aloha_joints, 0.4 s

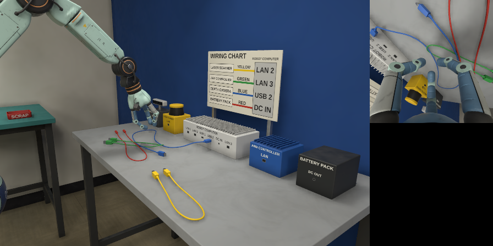R joints -1 27 98 -4 24 -113, 595 5 108, 38 -2 -92, -42 89 -19, 27, tips 0 -22 146, 18 11 147, -18 11 146. Torso joints 280. Base. Camera 87 -973 381, 56 80 -24, 82 -57 0
[-0.018, 0.479, 1.717, -0.065, 0.419, -1.977, 0.19, 0.000, -0.022, 0.146, 0.018, 0.011, 0.147, -0.018, 0.011, 0.146, 0.280, 0.000, 0.000, 0.000]

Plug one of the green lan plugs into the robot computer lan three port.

[-0.050, 0.530, 1.606, 0.078, 0.644, -1.833, 0.19, 0.000, -0.023, 0.146, 0.018, 0.011, 0.147, -0.019, 0.011, 0.146, 0.280, 0.000, 0.000, 0.000]
